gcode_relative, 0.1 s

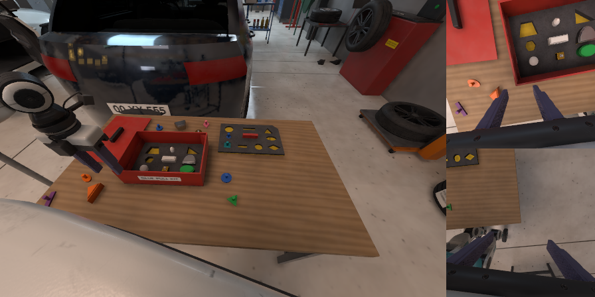R 336 -380 333, 0 0 -100, 0 -100 0, 128. L 288 447 117, 1 -1 -100, 21 -98 1, 60. Base. Head 17 49. Camera 144 23 521, 62 19 -76, 30 -96 0

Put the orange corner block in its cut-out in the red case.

T2 G91 G1 X-10.8 Y18.7 Z-4.9 A0.1 B-0.1 C-0.2 S59.5
